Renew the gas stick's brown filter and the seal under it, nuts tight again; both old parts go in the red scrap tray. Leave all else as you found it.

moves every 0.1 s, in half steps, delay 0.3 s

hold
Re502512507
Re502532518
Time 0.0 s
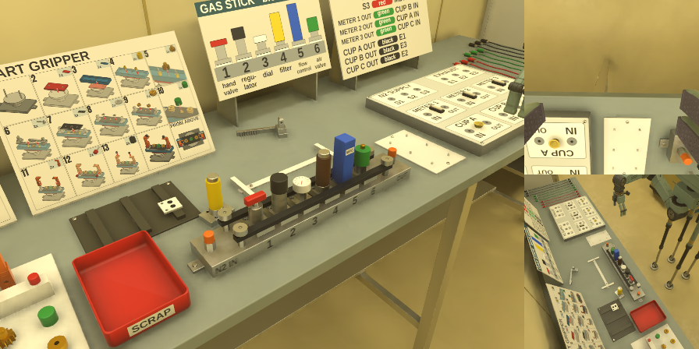C533 R624587435500600500418500442120e692547379

Re502544524
Re500534519
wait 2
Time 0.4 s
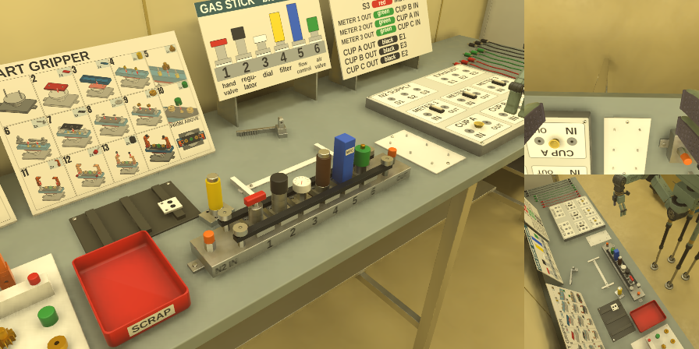C533 R624587435500600500419500442120e693550380

hold
B502502500
B510508500
B520516500
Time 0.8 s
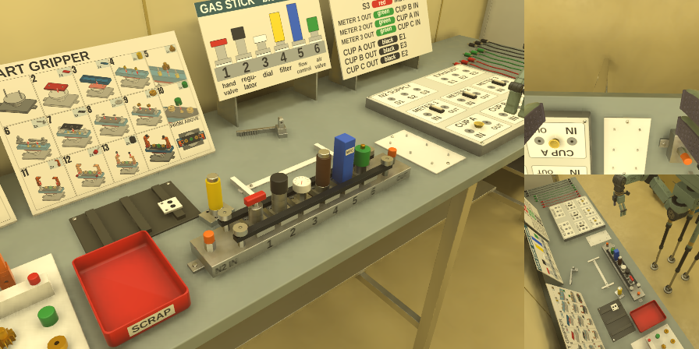C533 R624587435500600500419500442120e693554383

B531524500
B538529500
B544534500
B546536499
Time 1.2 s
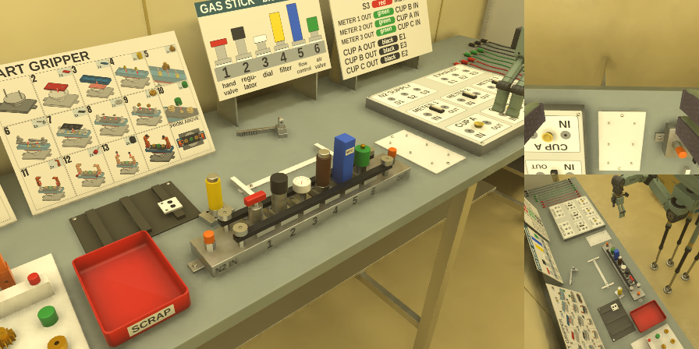C533 R617587437500600500419500442120e687554384

B547537499
B545536500
B541532500
B534527500
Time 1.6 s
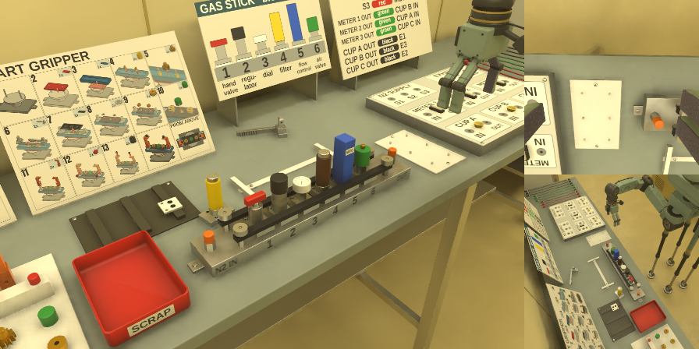C533 R594587444500600500418500442120e665554391

B524519500
B514511500
hold
hold
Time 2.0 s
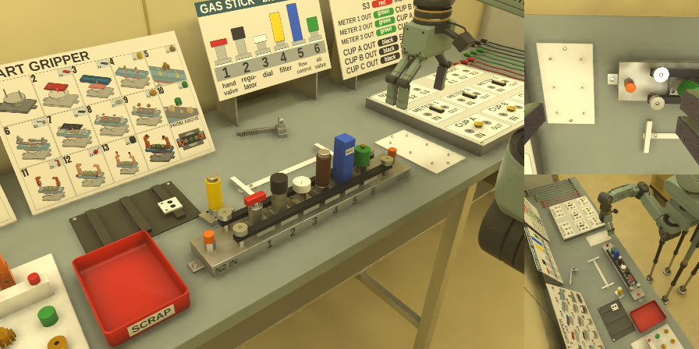C533 R572587450500600500418500442120e643554398

hold
hold
hold
hold
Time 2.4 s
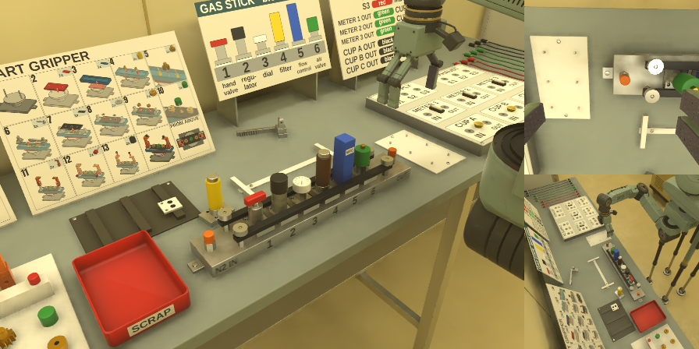C533 R571587451500600500418500442120e638554399

hold
R492508499500522500460
R482516496500548500460
R472524494500574500460e491476497
R464532494500596500460e487466495
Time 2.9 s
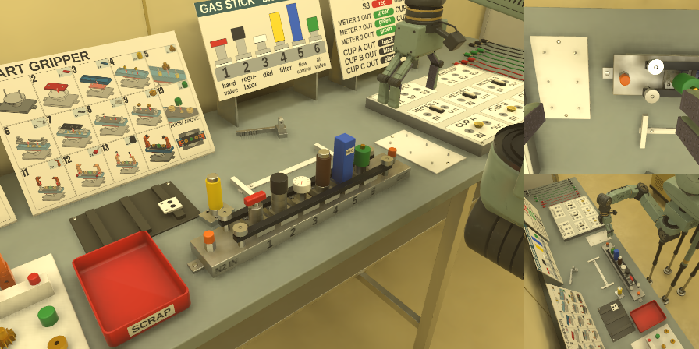C533 R570587451500600500418500442120e639554399

R462536493500606500460e484464497
R463536491500608500460e488492511
R463536491502608501460e487508519
R462536493501608503460e486516523
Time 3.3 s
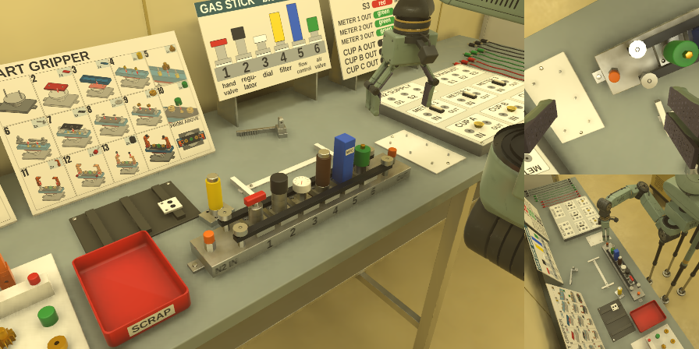C533 R564592450500600500400500492099e636549398

R464534494499606502460e487524525
R468534493500600500500e488520523
R479530495500580500500e492506512
R492522497502552501500e497496501
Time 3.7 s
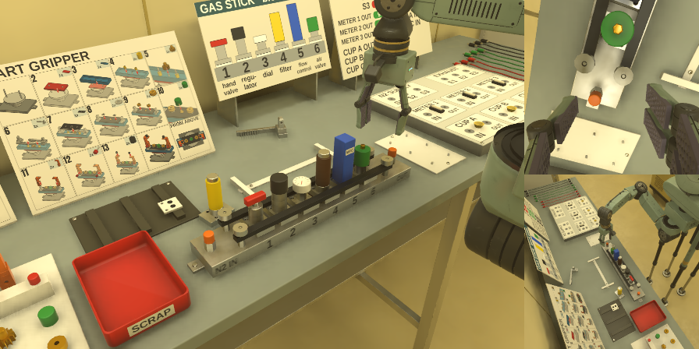C533 R556601448500600500427500569062e633549402

R500512500502526501500e501496496
hold
R500500500499502502500
hold
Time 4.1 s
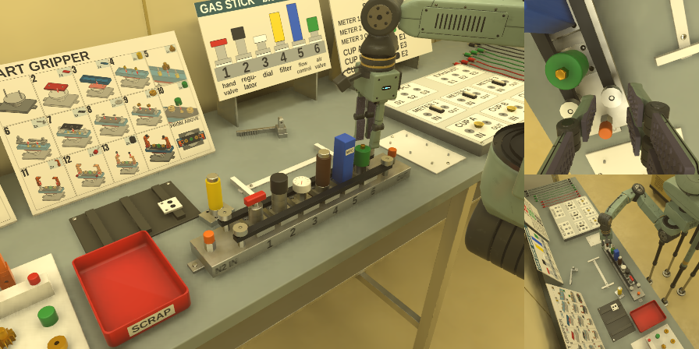C533 R551607447501600500478500598031e631551405

hold
R500508500
R500518500
R500522500
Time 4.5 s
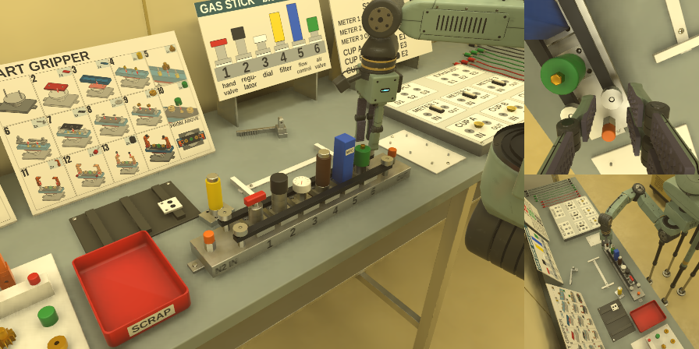C533 R551607447500600500483500598031e631551405

R500520500
hold
R500504500500500500484
R500500500
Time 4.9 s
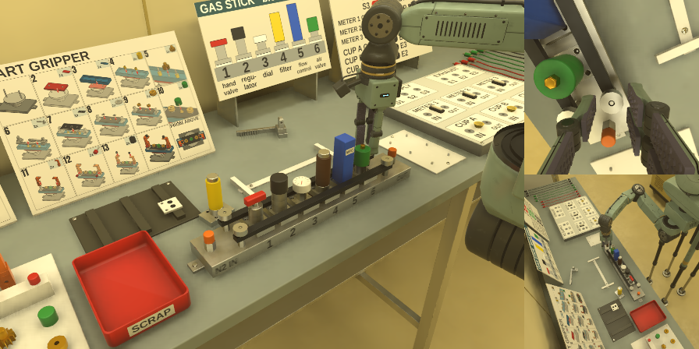C533 R551611447500600500482500598031e632552405

hold
hold
hold
hold
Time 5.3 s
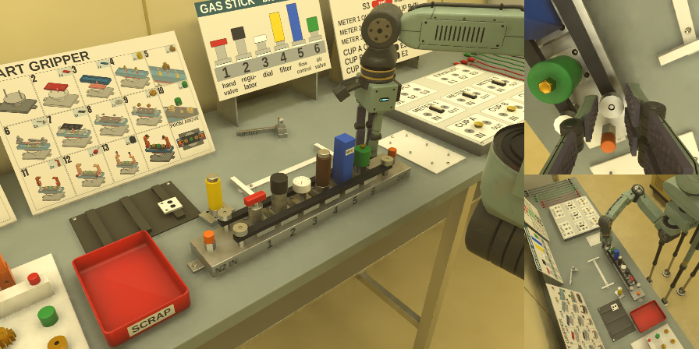C533 R551612447500600500482500598023e632553405

R500500500501500498490
hold
R500500500500500500500
hold
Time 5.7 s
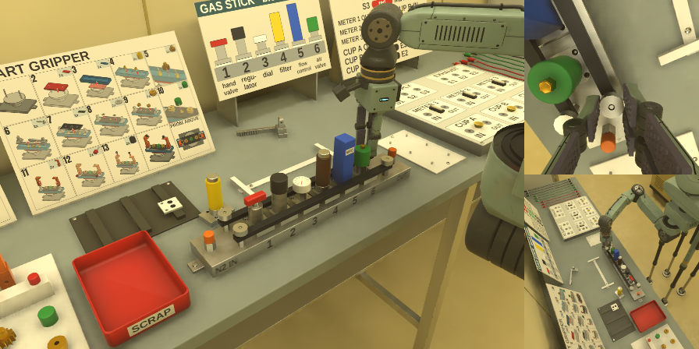C533 R551612447500600500482500598023e632553405

hold
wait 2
R500500500500450500500e502514505
R500500500500400500500
R500500500500384500500e504538512
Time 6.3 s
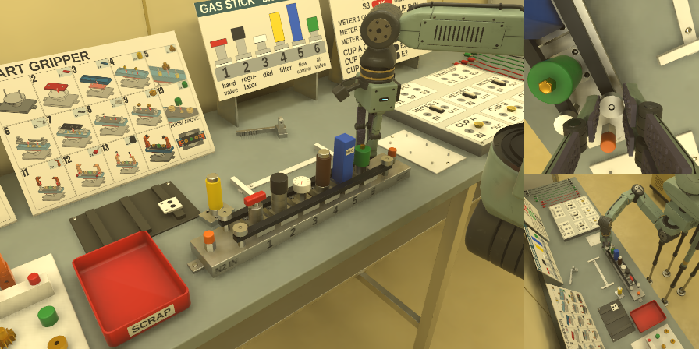C533 R551612447500600500482500598022e632553405

R500500500500382500500
R500500500500384500500e500534511
R499500502500382500500
R499500502500384500500e499530510
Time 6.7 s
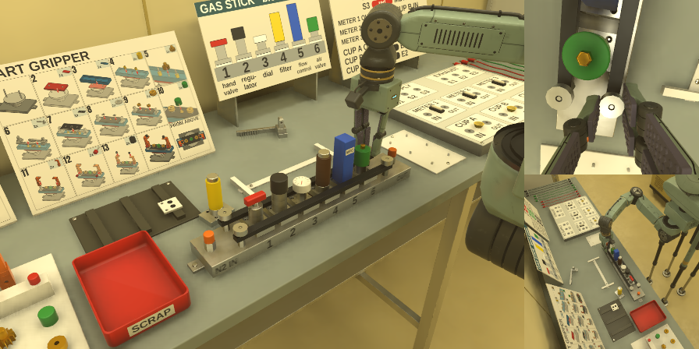C533 R551612447500600500423500564022e632558407

R499500502500382500500e498516506
R499500502500382500500e498494499
R499500502500384500500
R499500502500386500500e499504502
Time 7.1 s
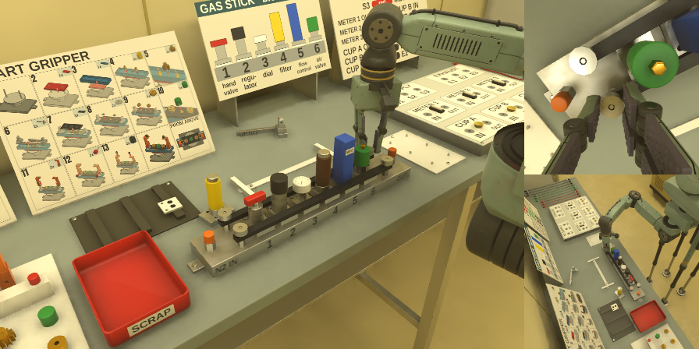C533 R552612447500600500402500479022e633566409

R497500501500382500500e499486497
R497500501500382500500
R497500501500380500500e500498500
R498500499500382500500e501488496
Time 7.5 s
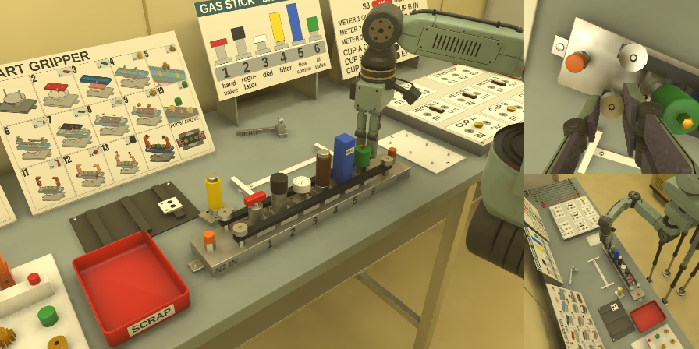C533 R552612447500600500454500411022e632567410

R498500499500384500500
R498500499500382500500e500500500
R498500499499382502500e501490496
R498500499499382502500e499506502
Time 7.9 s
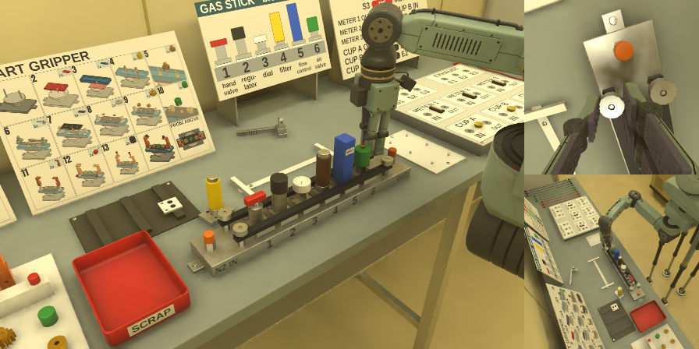C533 R552612447500600500541500409022e632566410

R498500499500382500500e500498500
R498500499500382500500e501494498
R498500499500382500500e499512504
R498500499500382500500e497530509
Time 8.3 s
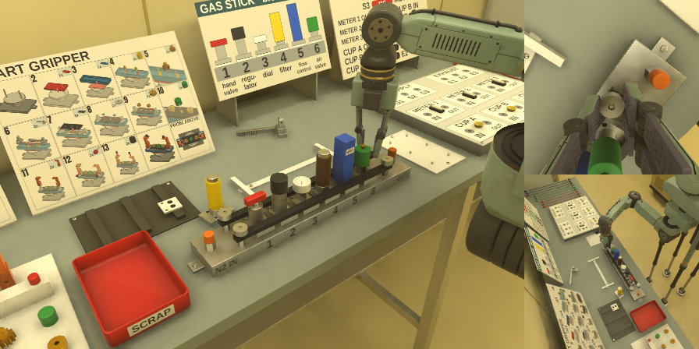C533 R552612447500600500597500474022e632567410

R500500500500398500510e497526508
R500500500500482500506
R500500500500570500500e502480494
R500500500500610500500
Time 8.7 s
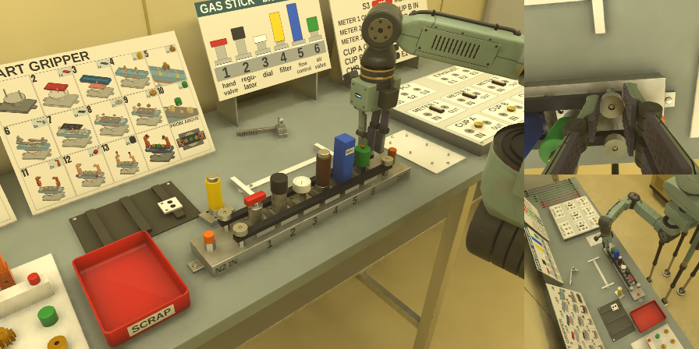C533 R551612447500600500581500558022e632569411

R501500498500618500500e504466489
R500500500499618502500
R500500500500616500500e501468490
R500500500500616500500e500462487
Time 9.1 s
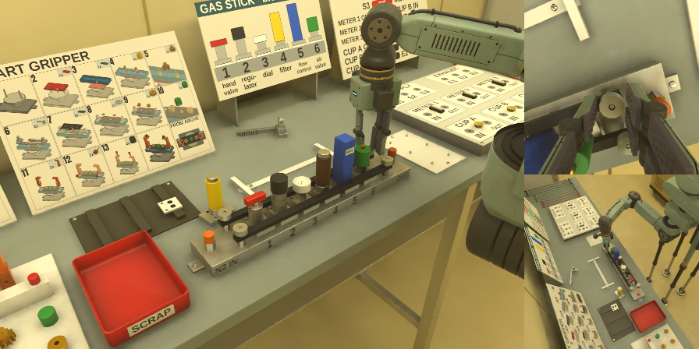C533 R551612447500600500599500512028e632567410

R500500500500618500500
R500500500500616500500e498464487
R500500500500618500500
R500498500500616500500e499490496
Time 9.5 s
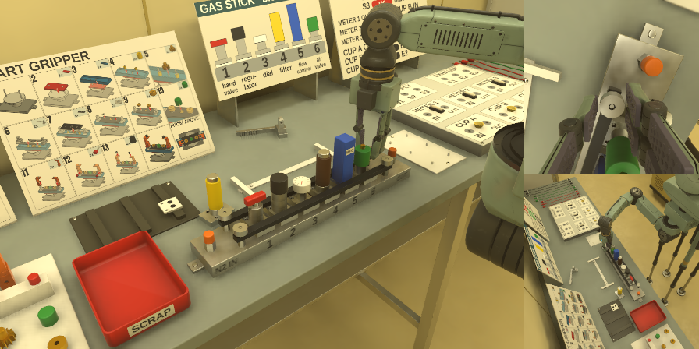C533 R551612447500600500572500431028e632559408

R500500500500618500500
R500500500500618500500e501508503
R500500500500616500500
R500500500500618500500e502502501
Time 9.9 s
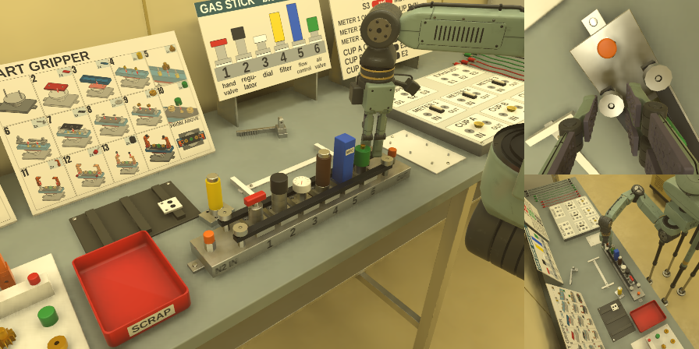C533 R551612447500600500491500400028e632554406

R502500501500618500500
R500500500500616500500e501498498
R500500500500618500500e499504502
R500500500500618500500e501506503
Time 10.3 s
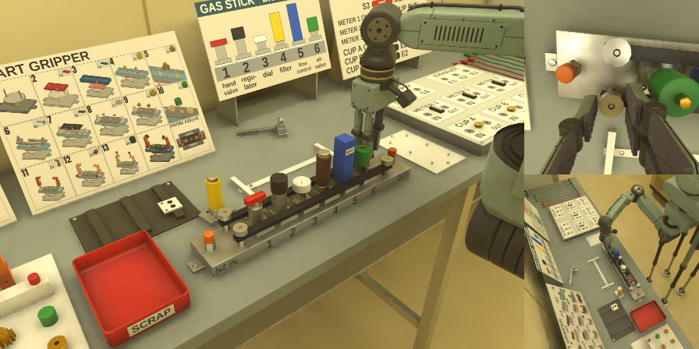C533 R551612447500600500423500436028e632554406

R500500500500620500500e502504501
R500500500500618500500
R500500500500602500487e501508503
R500500500500516500500
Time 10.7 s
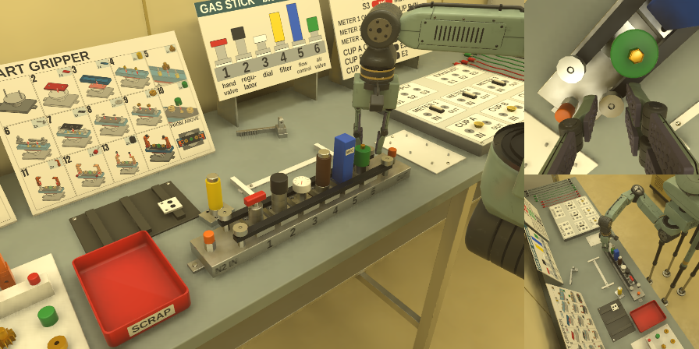C533 R552612447500600500404500530028e632554406

R500500500500430500500
R500500500500390500500e502536511
R499500502500384500500
R499500502500382500500e500534511
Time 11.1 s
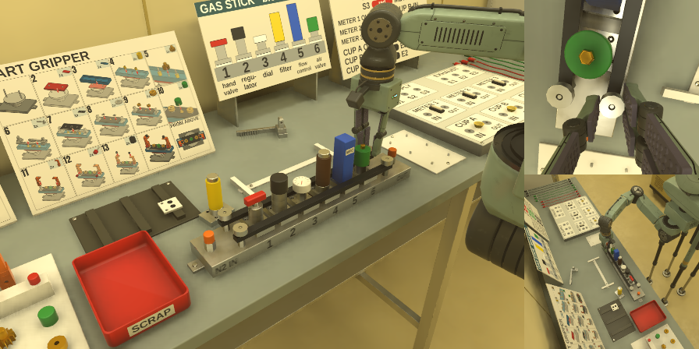C533 R552612447500600500422500563023e632556406

R499500502500382500490
R497500501500382500500e499526508
R497500501500382500500e500498500
R497500501499380502500e501496498
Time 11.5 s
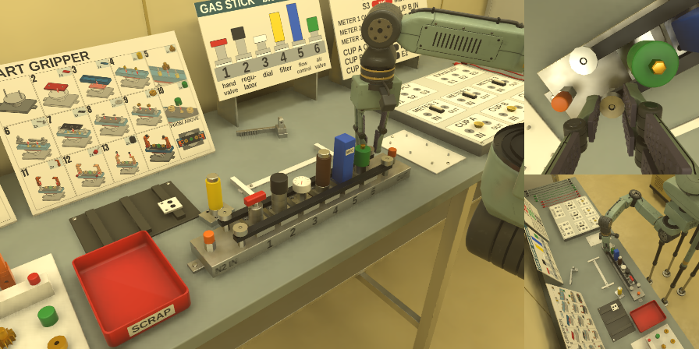C533 R552612447500600500400500491022e632564409

R498500499499382502500e500502500
R498500499500384500500e501494498
R498500499500386500500e499504502
R498500499500382500500e500500500
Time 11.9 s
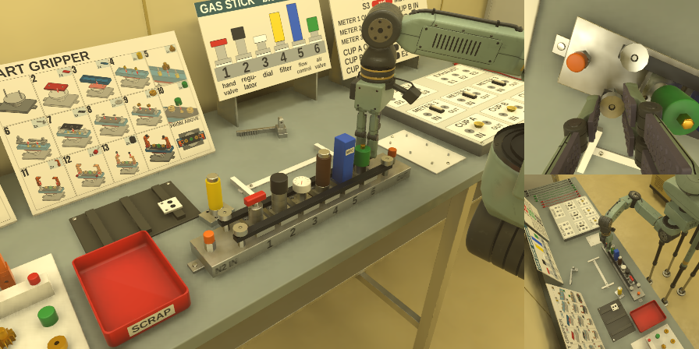C533 R552612447500600500455500411022e632566410

R498502499500380500500e501494498
R498502499500384500500e499506502
R498502499498382499500e500498500
R498502499498382499500e501492498
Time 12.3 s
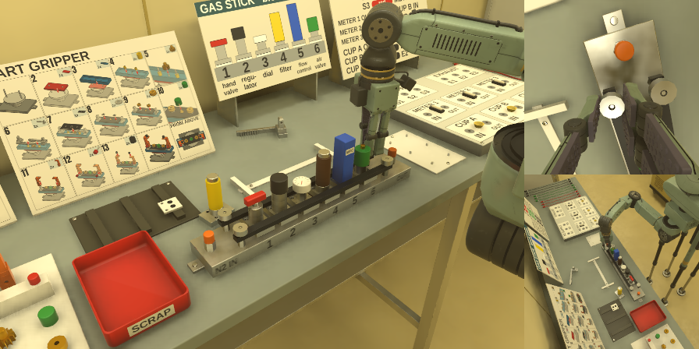C533 R552612447500600500541500409022e632566410

R498502499500382500500e499506502
R500502500500382500500e500500500
R500502500500380500500e501496498
R500502500500382500500e499508502
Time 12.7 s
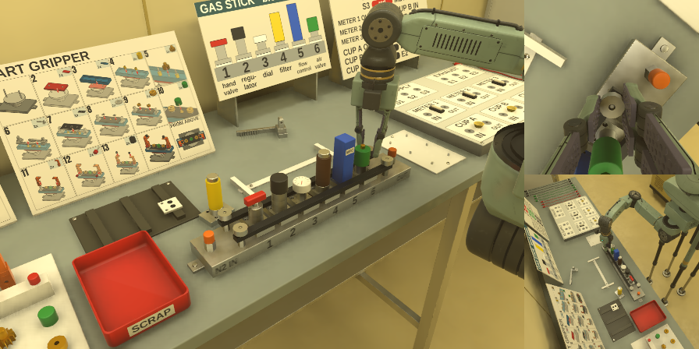C533 R552612447500600500596500474022e632566410

R500502500500392500500
R500502500500432500500
R500502500500476500500
hold
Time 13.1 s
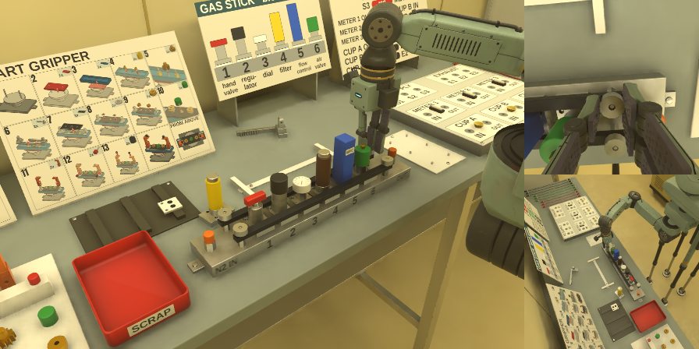C533 R551612447500600500581500559022e632567410

hold
R500502500500550500510e499480496
R500502500500600500506
R500502500500618500500e503472491
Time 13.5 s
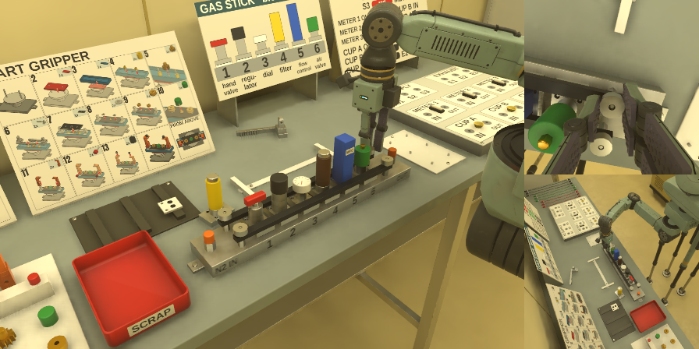C533 R551612447500600500567500574022e632570411

R500500500500620500500e501466490
R500498500500618500500e500462489
R500498500500616500500
R500500500500616500500e498464489
